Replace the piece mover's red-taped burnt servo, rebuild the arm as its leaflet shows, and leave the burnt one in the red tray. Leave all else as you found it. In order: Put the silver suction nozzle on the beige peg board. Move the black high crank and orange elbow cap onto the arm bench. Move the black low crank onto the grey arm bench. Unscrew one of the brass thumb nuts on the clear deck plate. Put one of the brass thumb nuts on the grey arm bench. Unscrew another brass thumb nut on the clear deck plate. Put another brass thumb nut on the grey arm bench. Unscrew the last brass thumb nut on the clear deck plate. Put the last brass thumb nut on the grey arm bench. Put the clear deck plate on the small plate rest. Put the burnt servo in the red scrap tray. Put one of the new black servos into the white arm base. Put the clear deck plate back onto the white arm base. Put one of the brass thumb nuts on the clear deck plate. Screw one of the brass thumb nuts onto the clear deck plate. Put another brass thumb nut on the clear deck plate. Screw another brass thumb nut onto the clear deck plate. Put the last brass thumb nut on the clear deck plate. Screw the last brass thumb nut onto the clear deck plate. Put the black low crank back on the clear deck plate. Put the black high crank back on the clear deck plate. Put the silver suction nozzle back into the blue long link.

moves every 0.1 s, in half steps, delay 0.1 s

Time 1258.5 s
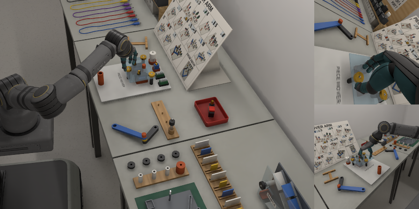C544 R475762571500600500537500593037t512515604i518564605m504563605e418733488

R498498500502402500500
R500498498502412500500e538502556
R500500500502430500500
R500506498500454500500
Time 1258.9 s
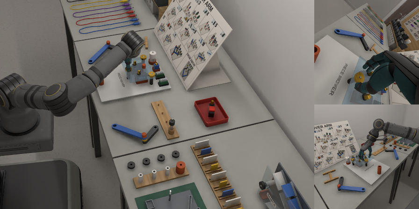C544 R474762571500600500481500598037t512515604i518564605m504563605e426735497

R500512500
R500518498
R500518500
R500514500
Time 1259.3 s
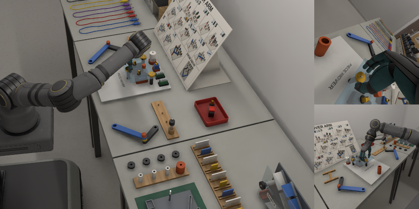C544 R474764571500600500466500594037t512515604i518564605m504563605e428736499

hold
hold
hold
Ri499499500
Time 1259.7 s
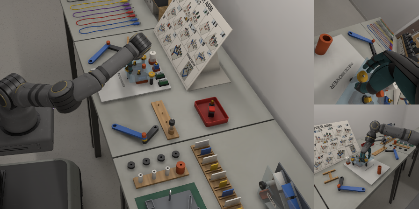C544 R474765571500600500466500594037t512515604i518564605m504563605e428736498

Rt500505500i499494500m500495500
hold
Ri500494500
Rt500503500i500494500m500495500
Rt500503500i500494500m500495500
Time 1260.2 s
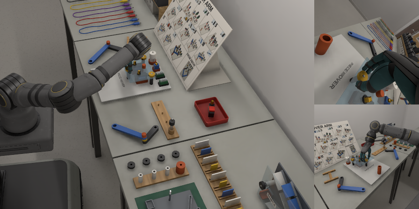C544 R474765571500600500466500594026t512519604i517557606m504558605e428736498

Ri500494500
Rt500503500i500499499m500495500
Rt500501500i500500499m499500500
Rt501505499i500494498m500498499
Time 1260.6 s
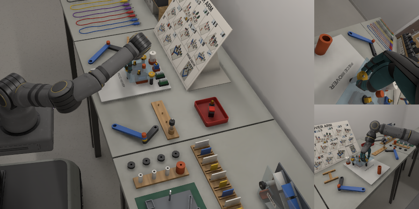C544 R474765571500600500466500594022t513521604i518555606m504555606e428736498

Rt501510497i500490497m500497498
Ri500490498
Rt501510498m500496499
Ri499491498m500496499
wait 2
R502500498500510500500t500511497i499490497m500496498
R502500500500526500500t501513496i499489496m500495498
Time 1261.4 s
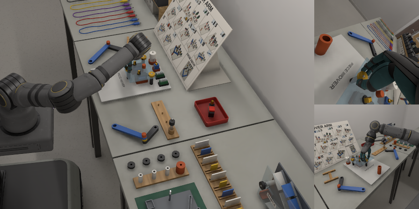C544 R474765571500600500467500594019t513522604i518553606m503554605e428736498

R502500500500544500500t501514496i499488496
R502500500500558500500
R502500500500566500500
R502500500500572500500
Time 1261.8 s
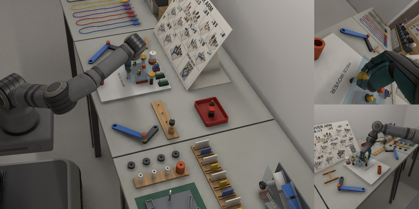C544 R474765571500600499487500599019t513522604i517553605m503554605e425734495

R504500500500574498500
R504500500500574498500
R502500502502572498500
R502500502502572500500
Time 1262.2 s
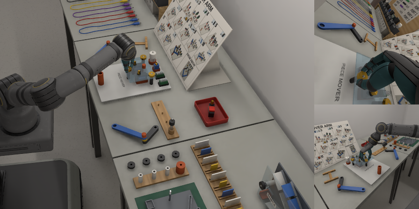C544 R474765571500600499525501597019t513522604i517553605m503554605e417727490

R502500502502572500500
R502500502500572500500
R502500500500572500500
R502500500500572500500t500515496i500490497
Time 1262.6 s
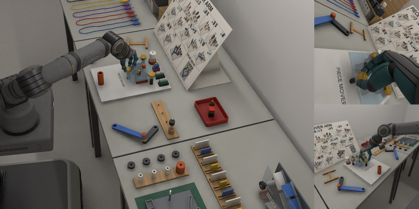C544 R474765572500600500563501578019t513522604i517552605m503553605e405712494

R504500500500572500500
R504500500500572498500
R504500500500572498500e438440596
R504500500500574498500
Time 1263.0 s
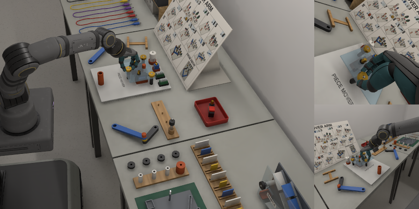C544 R475765572500600500585500553019t511522604i518551605m503554605e398703503

R502502500500574500500
R502500500500572500500
R502500498500572500500
R504498498500572498500
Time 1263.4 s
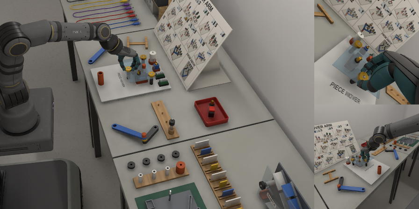C544 R475765572499600500599501517018t510522604i518551605m503554605e390696519

R504498498500572498500t504516496
R504498498500572498500
R504498498500572498500t504513497i499493498m501496499
R502500498500574500500t504511497i499494498m501497499
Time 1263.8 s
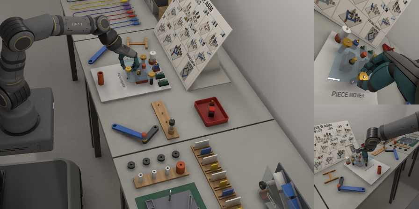C544 R475765572500600500597500475019t511522604i518551605m503554605e393697525

R502500500500574500500t504513496i499492497e576530500
R502500500500572500500t504515496m500495498e584538498
R502500500500572500500i500490497e588546500
R502500500500572500500t503515496e586550506
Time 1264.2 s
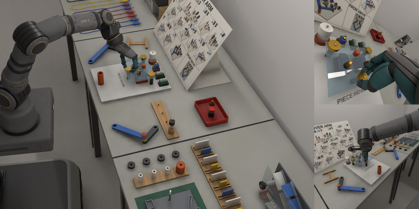C544 R475765572500600500583500444019t512522604i517552605m503554605e401700525

R502500498500570500500
R502500498500564500500
R500500498500550500500
hold
